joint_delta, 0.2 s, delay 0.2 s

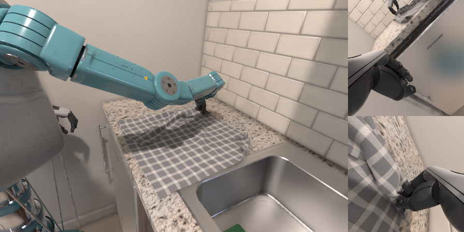R joints 52 41 -13 39 72 -60 -86, 603 -519 932, 29 -22 -93, 69 72 5, 0, tips 16 39 126, 21 52 126, 5 50 127. L joints 1 27 -44 126 13 -56 5, 307 32 861, 12 -13 -98, -66 73 -18, 10, tips 15 -34 124, 21 -59 125, 4 -60 125. Torso joints 376. Camera -243 -619 1324, 85 25 -46, 30 -95 5

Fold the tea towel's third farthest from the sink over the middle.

R505494498493498503499501t503535483i498479489m500488493 L501500500499501500500501t500500500i500500500m500500500
